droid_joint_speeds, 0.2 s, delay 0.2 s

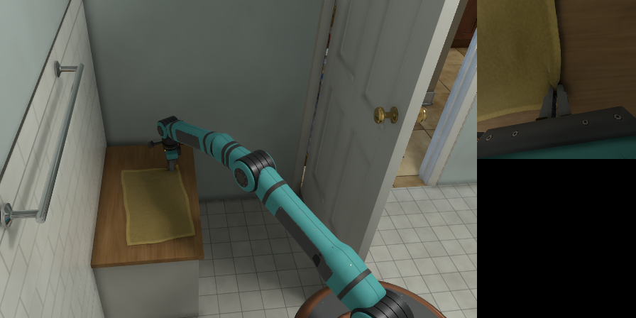R joints 59 69 39 0 71 113, 638 -948 446, 1 0 -100, 15 -99 0, 5. Camera 625 625 1784, -14 -76 -63, -99 14 5

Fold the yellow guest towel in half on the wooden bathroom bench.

[0.00, -0.07, 0.00, 0.00, 0.07, 0.00, 1.00]
